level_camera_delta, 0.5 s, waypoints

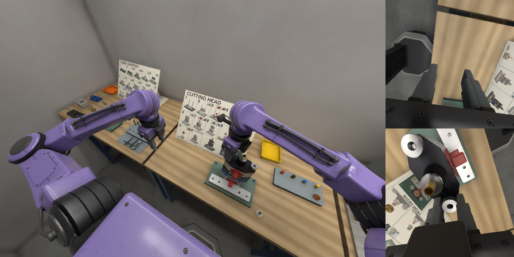R 149 448 272, 0 100 0, -72 0 -69, 24. L -152 450 333, 0 100 0, 49 0 87, 42. Base. Camera 651, 0 73 68, 100 0 0

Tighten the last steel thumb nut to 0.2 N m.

R500500499499653500488 L500500500 B500500500
